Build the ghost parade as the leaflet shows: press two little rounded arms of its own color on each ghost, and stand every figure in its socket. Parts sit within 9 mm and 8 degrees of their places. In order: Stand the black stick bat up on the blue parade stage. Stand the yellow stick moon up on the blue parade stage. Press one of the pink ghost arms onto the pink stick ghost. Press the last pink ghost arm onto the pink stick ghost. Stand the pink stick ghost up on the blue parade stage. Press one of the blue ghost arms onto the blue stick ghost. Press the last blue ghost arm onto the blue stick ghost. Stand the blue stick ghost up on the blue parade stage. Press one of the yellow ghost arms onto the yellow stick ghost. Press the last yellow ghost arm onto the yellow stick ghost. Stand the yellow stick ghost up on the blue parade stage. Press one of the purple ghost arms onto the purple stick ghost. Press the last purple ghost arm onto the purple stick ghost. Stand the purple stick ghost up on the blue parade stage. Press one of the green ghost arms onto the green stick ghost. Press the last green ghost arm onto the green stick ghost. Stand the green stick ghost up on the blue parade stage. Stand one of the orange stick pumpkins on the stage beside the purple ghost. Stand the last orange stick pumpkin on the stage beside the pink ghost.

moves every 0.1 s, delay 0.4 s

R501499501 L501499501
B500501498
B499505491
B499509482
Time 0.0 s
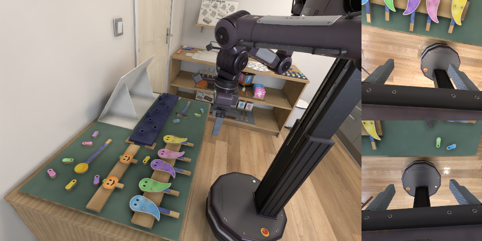C534 R556582453500600500515500599110e634559486 L538587375500600500515500599110e579504317

B499514472
B499519464
B498523456
B498526449
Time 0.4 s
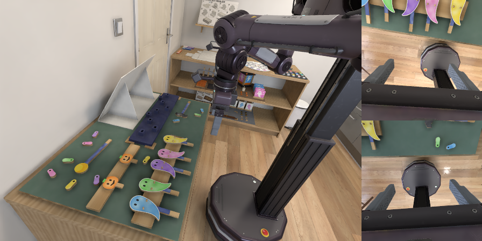C534 R556582453500600500517500599110e635559486 L537587377500600500517500598110e578504317

B498530442
B498533436
B498535430
R501500500 B498537427
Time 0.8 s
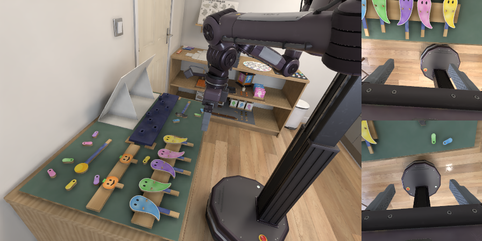C534 R559582455500600500529500596110e640559479 L531587381500600500529500596110e565504317

B498539424
B498541421
B499541420
B499541420
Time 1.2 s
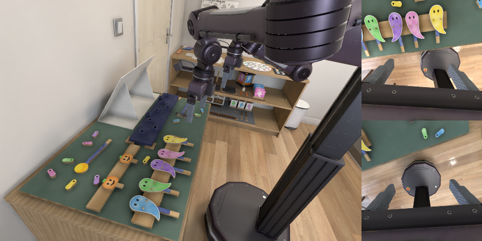C534 R564582457500600500547500588110e648559465 L521587391500600500548500588110e543504321

B498540421
B498539423
B498538426
B498536430
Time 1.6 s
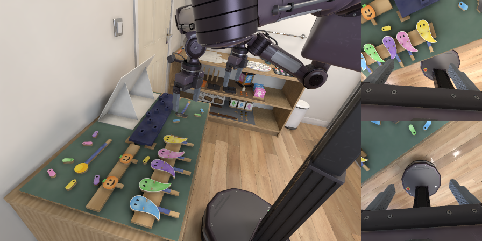C534 R570582459500600500567500574110e653559446 L513587404500600500567500574110e518504332

B498533435
B498530441
B498527448
B499523455
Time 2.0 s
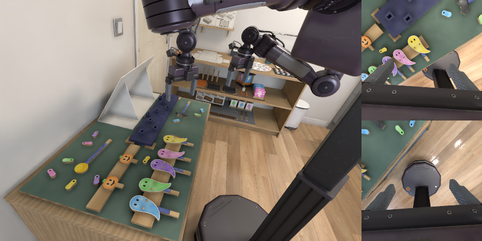C534 R577582459500600500583500556110e655559427 L508587419500600500583500556110e496504348

B499519463
B499514471
B499510480
B499506489
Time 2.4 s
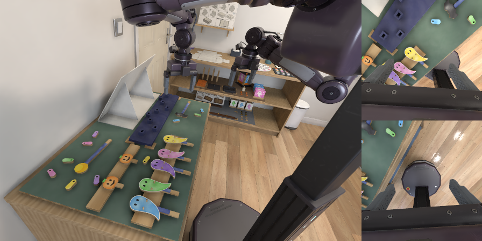C534 R581582458500600500591500541110e652559412 L507587431500600500591500541110e481504364

hold
hold
hold
hold
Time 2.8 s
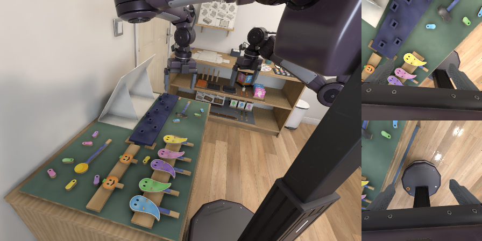C534 R583582458500600500594500534110e650559405 L507587437500600500594500533110e475504373

hold
hold
hold
hold
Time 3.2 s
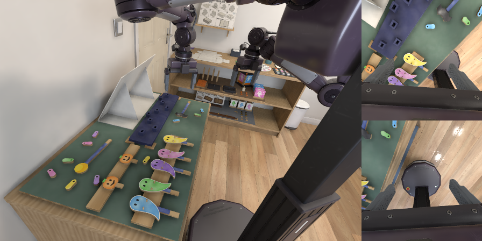C534 R583582457500600500594500533110e650559404 L507587437500600500594500533110e475504373

L502499502502499500460
L503499505504498500460
L504499510507496499460
L505499515511495498500e499496492
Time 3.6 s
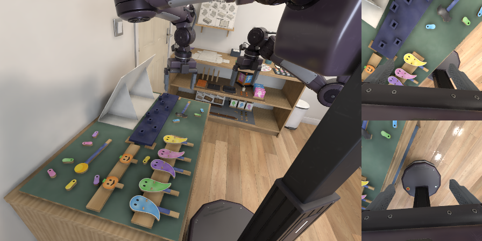C534 R583582457500600500594500533110e650559404 L507587436500600500594500533110e475504373

L506500519513493498460e498495489
L507499522515491497460
L507500522515490496500
L506499521514490495500
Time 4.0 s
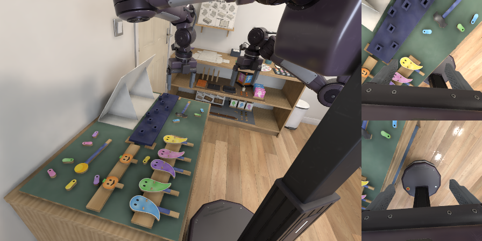C534 R583582457500600500594500533110e650559404 L508587440502600508593495537088e475503371

L506498520513489494500
L506498519513488494500
L506498518512488494500
L506498518511488493500
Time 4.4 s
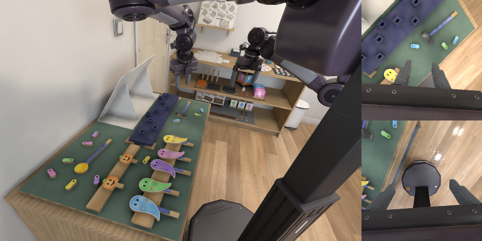C534 R583582457500600500594500533110e650559404 L511587449505596529586481547040e474502366

L506498517510487493500
L505498517509486492500
L505498516508486492500
L503498515507486492500
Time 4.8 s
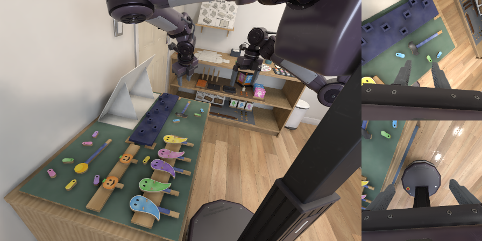C534 R583582457500600500594500533110e650559404 L513587458507588547574464557040e474503362

L503498514507486491500
L503499514506486491500
L503499513505486491500
L503498512504485491500
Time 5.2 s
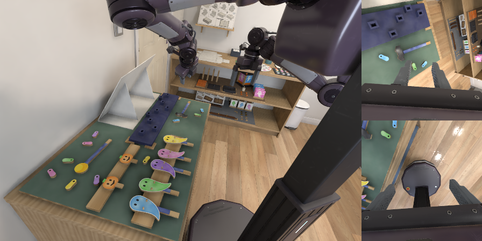C534 R583582457500600500594500533110e650559404 L515586465507581558555448565040e475505361

L503499511503485491500
L504500511503486491500
L503500511502485491500e503508510
L504500511501485490500e504510510
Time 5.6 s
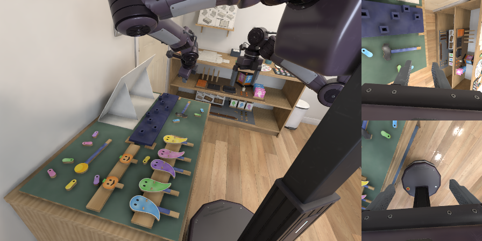C534 R583582457500600500594500533110e650559404 L516586472504575566532437571040e476509362

L503500511501486490500e510523504
L503502510500486490500e519538496
L503502509499486490500e527545494
L501502508499485490500e532545496
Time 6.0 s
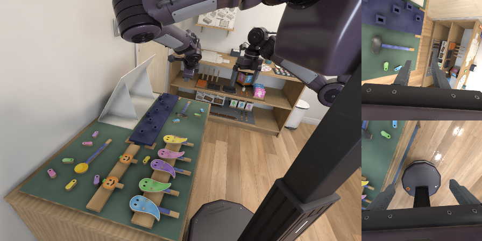C534 R583582457500600500594500533110e650559404 L517586477500573568505432573040e478513365

L501503508498485490500e535542500
L501503508498486490500e538538504
L502502509497486490500e540534508
L502503508496486490500e540531513
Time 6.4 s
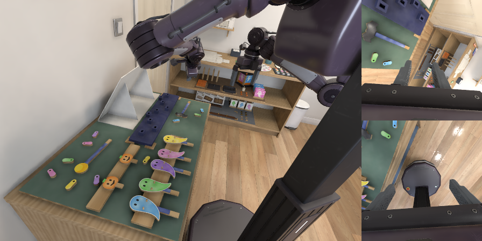C534 R583582457500600500594500533110e650559404 L518587482497574567478434572040e485527365

L503503507496486490500e540526515
L503503507496487490500e539521517
L503503506495487490500e538516520
L503504506495487490500e536513522
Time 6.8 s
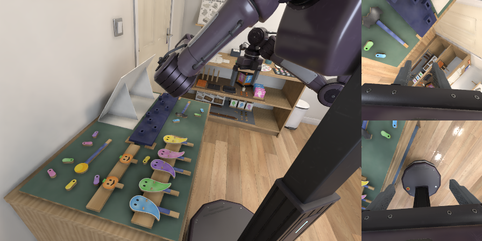C534 R583582457500600500594500533110e650559404 L518589485495578562453443568040e502544365

L504503506494487490500e534509524
L505503505494487489500e532505525
L505503505494487489500e530501525
L504504505493488490500e527499526
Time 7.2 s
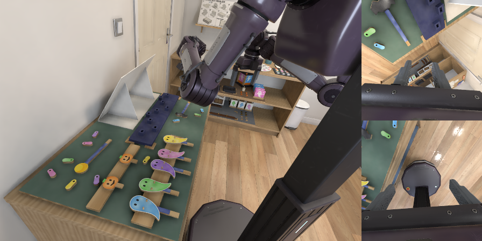C534 R583582457500600500594500533110e650559404 L519591488496584555432458560040e519554371

L504504505492488490500e524496526
L504503504492489490500e520495524
L505503503493490490500e516494521
L505503502494491492500e511494517
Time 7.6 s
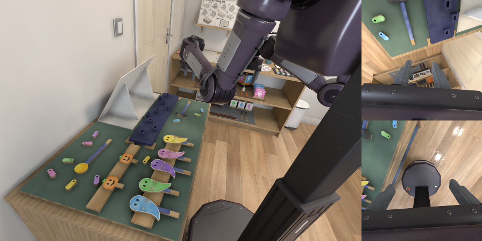C534 R583582457500600500594500533110e650559404 L520593491500589545416476548040e535556380

L503501502496494495500e506496511
L502500501498496497500
hold
hold
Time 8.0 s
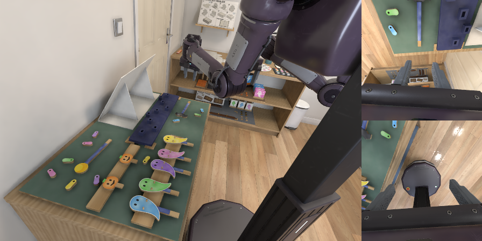C534 R583582457500600500594500533110e650559404 L522595493508593535407495535040e545555390

L500499499500500500500
hold
R501501499 L501501499
R501506499e498506501 L501505499e499505502
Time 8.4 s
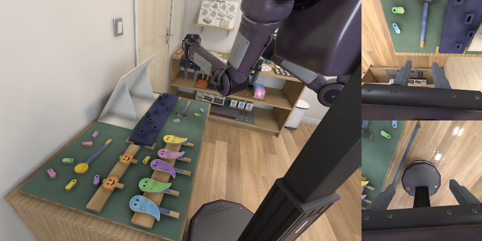C534 R583582457500600500594500533110e650559404 L523596494510594532405500531040e548554393

R501512499e498513501 L501512499e499512502
R500518499e498518501 L501517499e499518502
R500522500e499520501 L501522499e498520501
R501525500e500521500 L500525499e497520501
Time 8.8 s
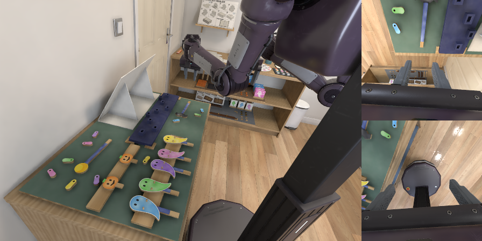C534 R583583457500600500594500533110e650559404 L523596494510594532405500531040e548554393

R501523499e499520500 L500523499e497520501
R501520499e499520501 L501519499e498519502
R501519499e498520501 L501518499e499519502
R501519499e498520501 L501519499e499519502
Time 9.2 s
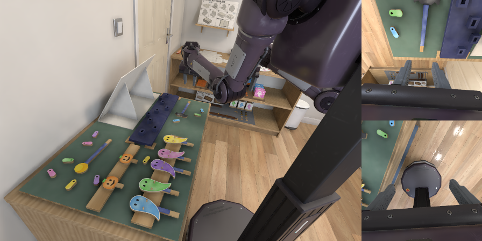C534 R583592457500600500594500533110e650566404 L523606494510594532405500531040e548561392

R500519499e498520501 L501519499e499519502
R500519499e498520501 L500519499e498519502
R501518499e498520501 L500518499e499519502
R501518499e498520501 L500518499e499519502
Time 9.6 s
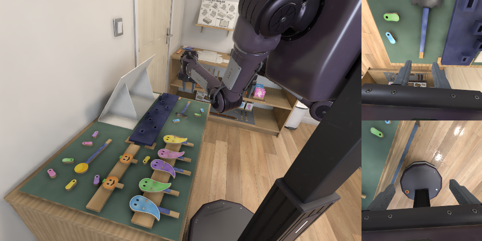C534 R584602457500600500594500533110e651575404 L523615494510594532405500531040e547570392

R501518499e498520501 L501518499e499519502
R501519499e498520501 L501519499e499519502
R500518499e498520501 L501518499e499519502
R500514499e497520502 L501514499e500519503
